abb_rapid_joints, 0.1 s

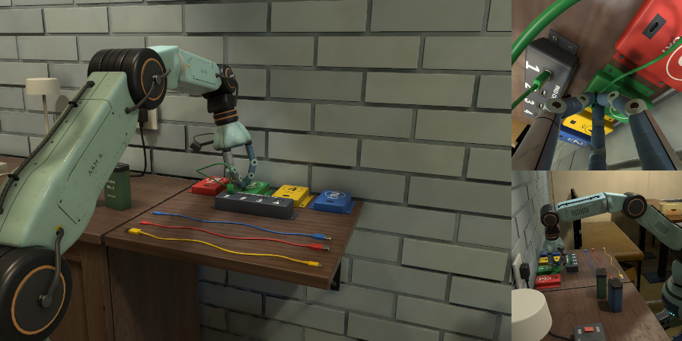R joints 7 31 56 -14 80 3, 607 -137 845, -4 -27 -96, 99 -13 0, 3, tips 0 -11 147, 8 4 146, -6 6 146. Torso joints 31. Base. Camera -418 -411 1159, 94 22 -26, 23 -97 1
MoveAbsJ [7.0,30.6,55.8,-14.3,80.3,2.9], vmax, fine, tool0;
g_MoveTo 3.4;
Set_thumb [0.0,-11.4,147.0];
Set_index [8.3,4.5,146.1];
Set_middle [-5.7,6.1,146.2];
Set_torso [31.1];
Set_base [0.0,0.0,0.0];

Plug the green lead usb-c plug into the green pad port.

MoveAbsJ [8.0,32.0,53.2,-11.8,82.5,-0.1], vmax, fine, tool0;
g_MoveTo 0.0;
Set_thumb [0.0,-5.8,144.6];
Set_index [3.5,1.7,143.5];
Set_middle [-0.9,0.9,143.7];
